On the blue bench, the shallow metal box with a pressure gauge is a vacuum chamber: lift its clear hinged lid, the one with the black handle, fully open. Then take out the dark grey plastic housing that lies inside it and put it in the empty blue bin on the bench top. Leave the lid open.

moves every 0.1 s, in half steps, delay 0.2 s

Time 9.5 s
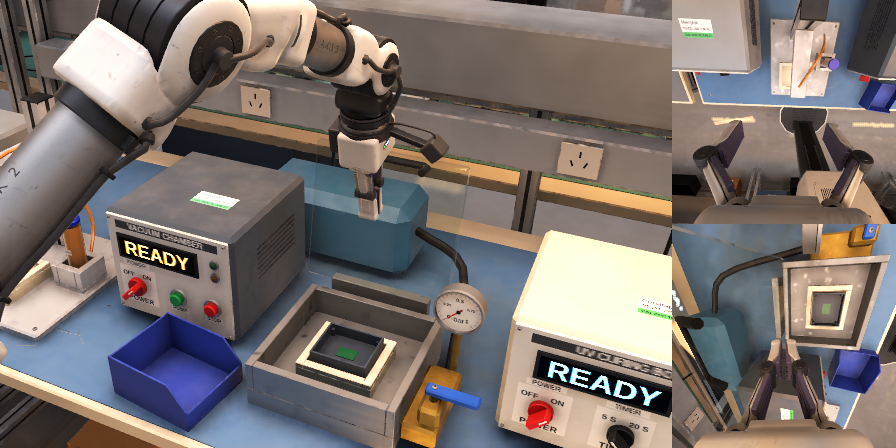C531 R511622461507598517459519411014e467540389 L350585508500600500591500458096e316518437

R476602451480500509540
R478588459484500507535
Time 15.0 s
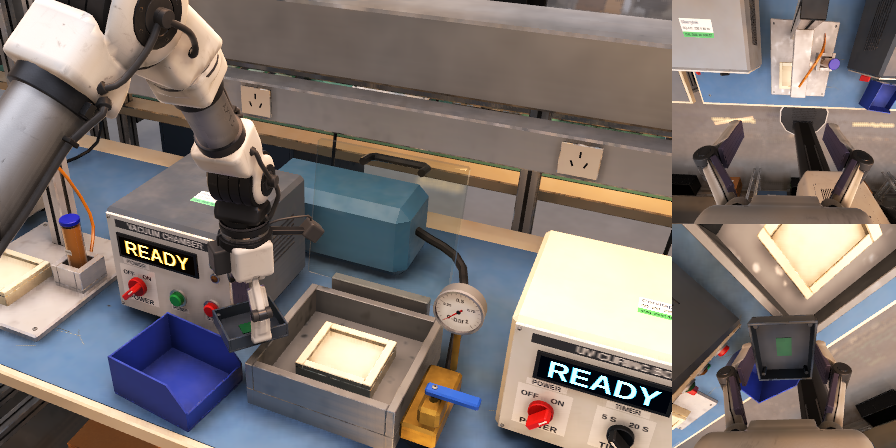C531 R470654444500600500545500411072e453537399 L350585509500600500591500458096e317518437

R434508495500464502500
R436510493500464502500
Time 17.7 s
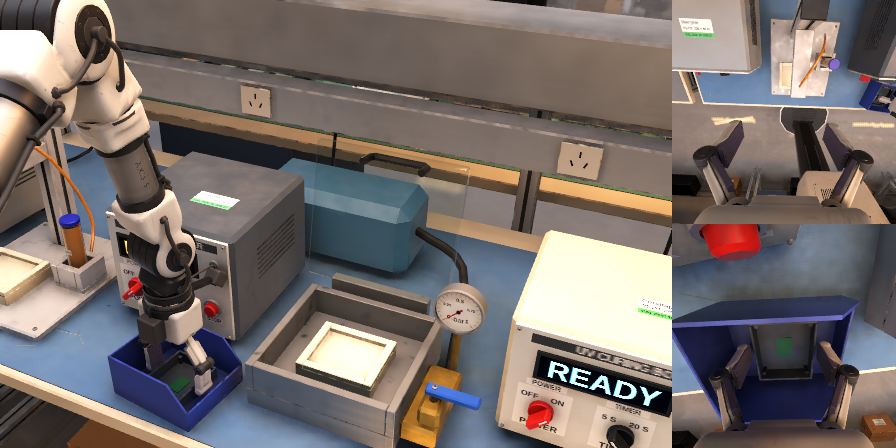C531 R444680443500600500584500447081e430551422 L349585509500600500591500458096e316518437

hold
R498476498
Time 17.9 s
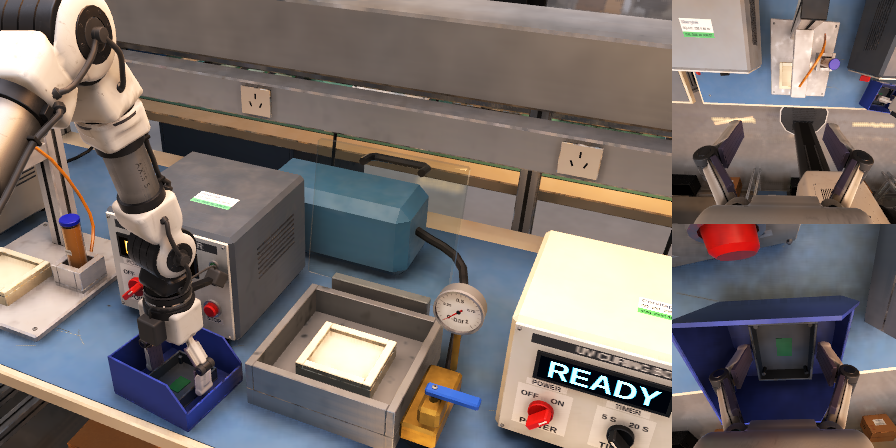C531 R444680443500600500584500446081e430551422 L349585509500600500591500458096e316518437

R498448498
R498418496
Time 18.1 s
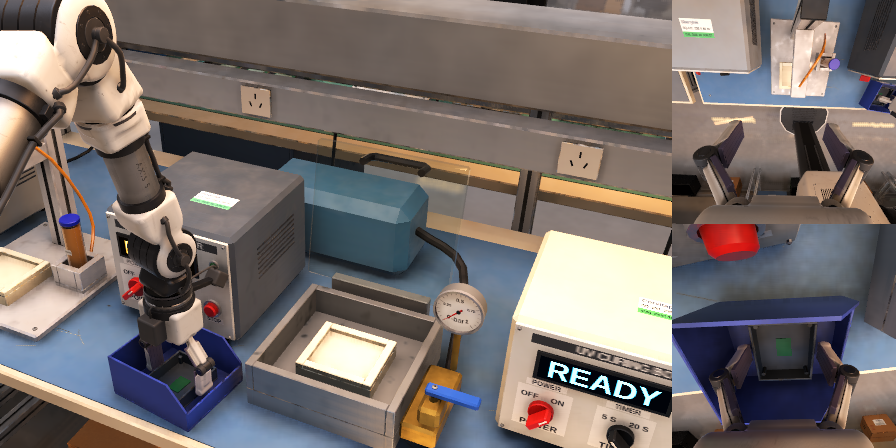C531 R444680443500600500584500446081e430551422 L349585509500600500591500458096e316518437

R500398494
R498388490
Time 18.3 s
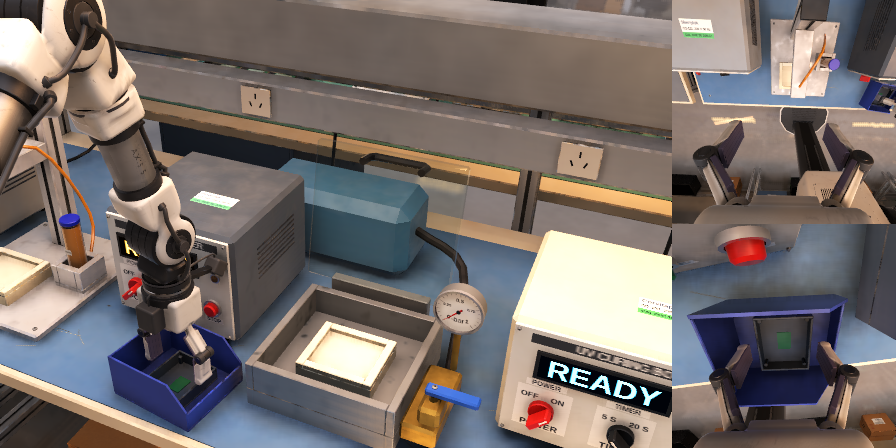C531 R445673443500600500585500447081e429547419 L350585509500600500591500458096e317518437

R493388484500500500515
R489408482
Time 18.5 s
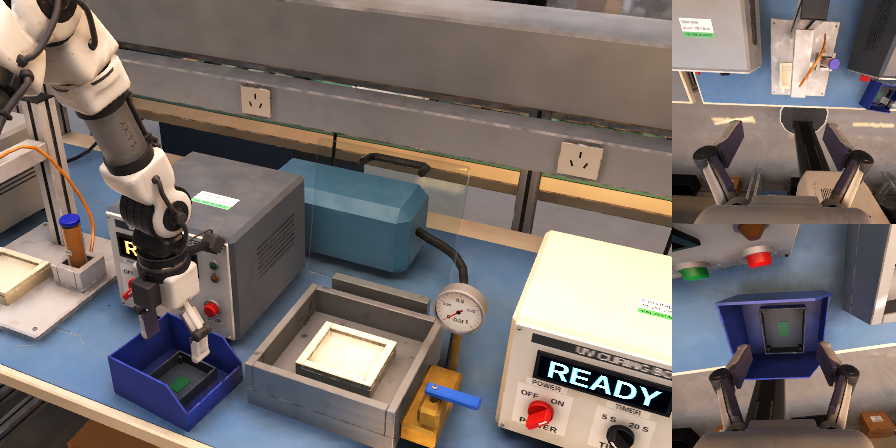C531 R445662443500600500585500447081e426539414 L349585509500600500591500458096e316518437

R489430480
R493462486
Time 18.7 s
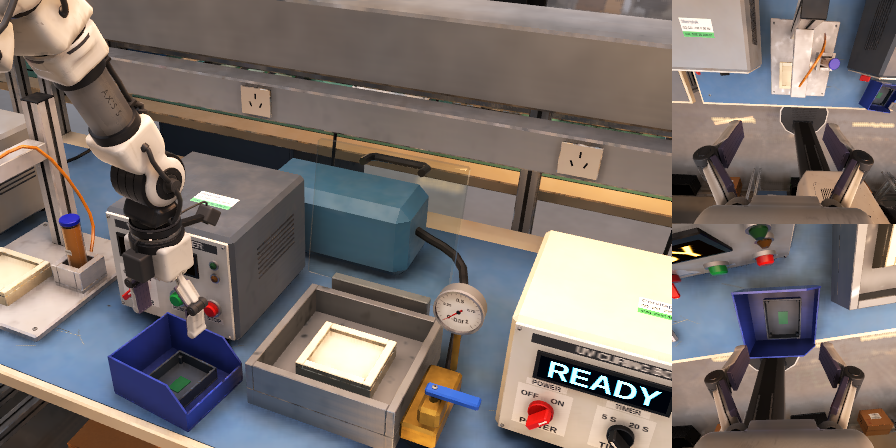C531 R444650441500600501585500447094e422531406 L349585508500600500591500458096e317518437

R498486494
hold
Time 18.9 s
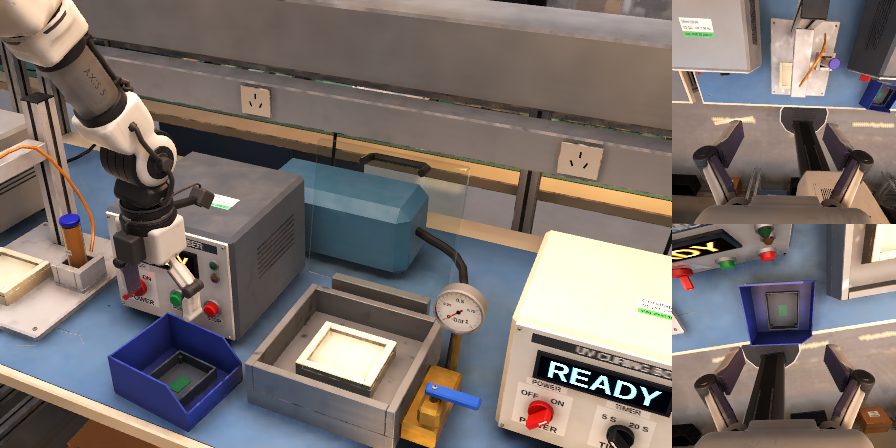C531 R443644439501600501585500447096e419526401 L349585508500600500591500458096e317518437

hold
hold
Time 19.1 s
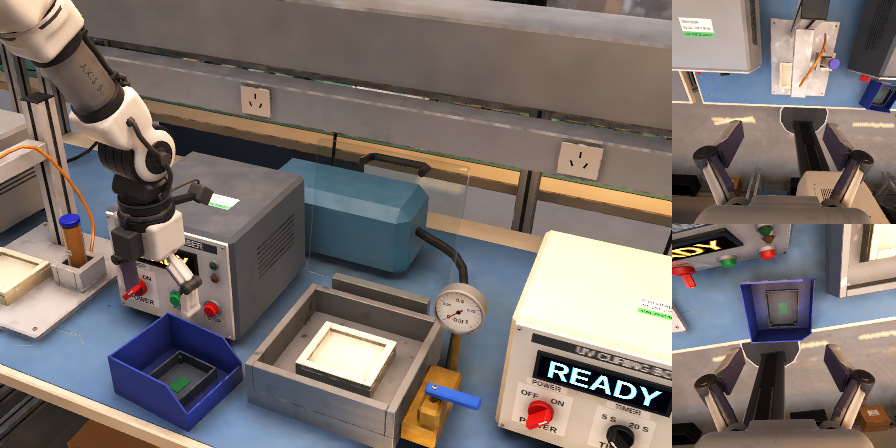C531 R443644439500600500585500447096e418525400 L349585509500600500591500458096e317518437

hold
hold
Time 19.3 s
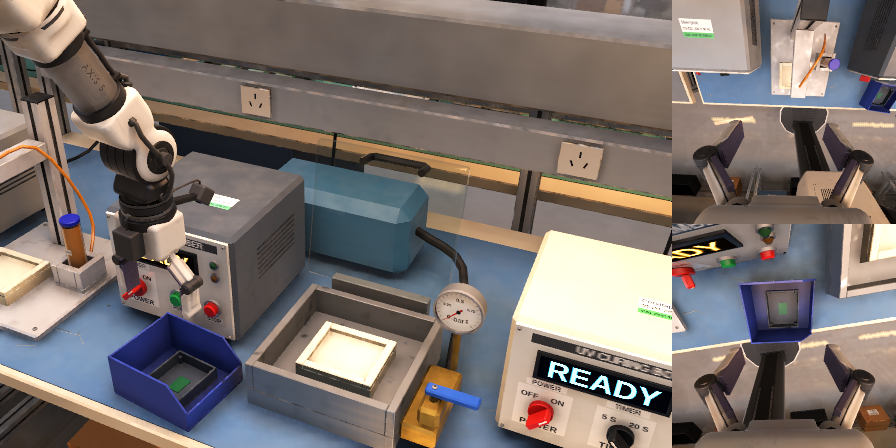C531 R443644439500600500585500447096e418525400 L350585509500600500591500458096e317518437

hold
hold
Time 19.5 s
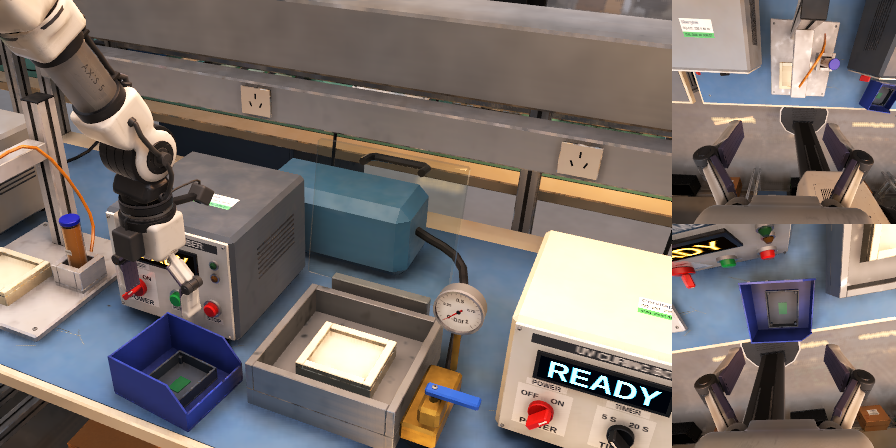C531 R443644439500600500585500447096e418525400 L349585509500600500591500458096e317518437

hold
hold
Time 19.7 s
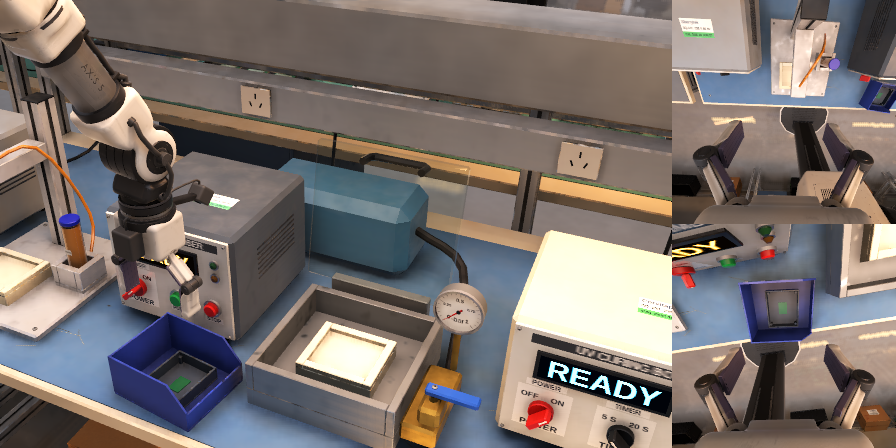C531 R443644439500600500585500447096e418525400 L349585509500600500591500458096e317518437

hold
hold
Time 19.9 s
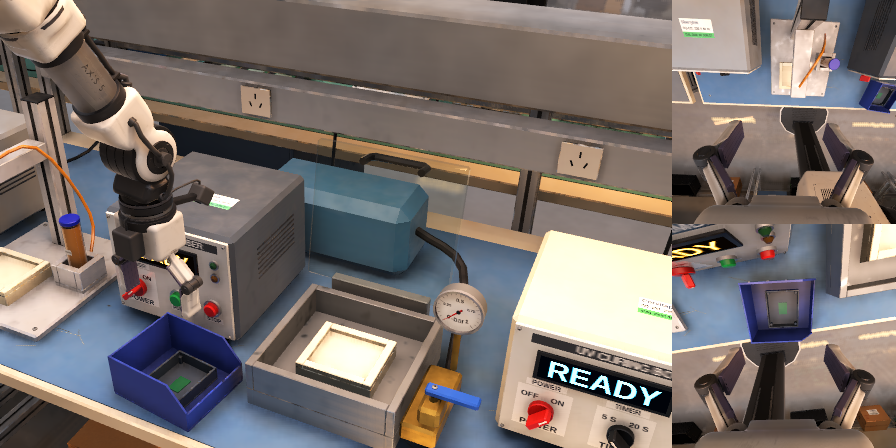C531 R443644439500600500585500447096e418525400 L349585509500600500591500458096e317518437

hold
hold
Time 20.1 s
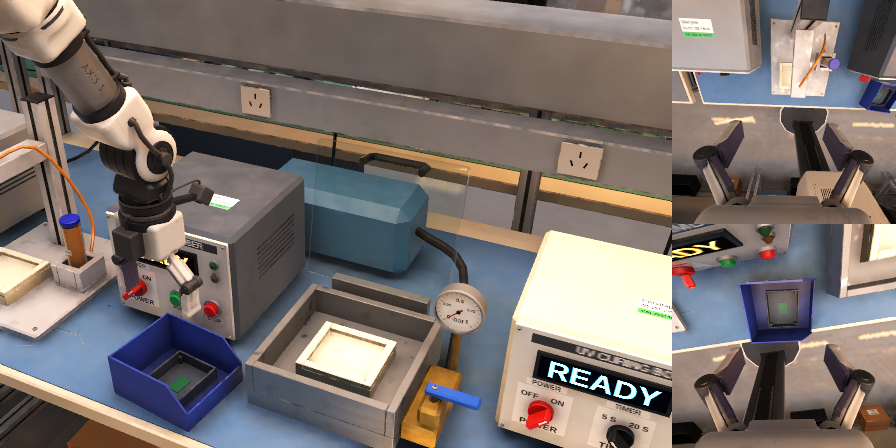C531 R443644439500600500585500447096e418525400 L349585509500600500591500458096e317518437

hold
hold
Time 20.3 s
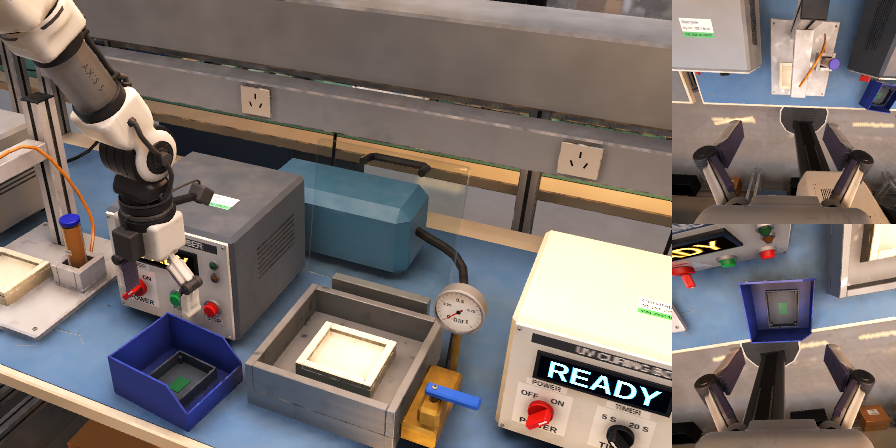C531 R443644439500600500585500447096e418525400 L349585509500600500591500458096e317518437

done
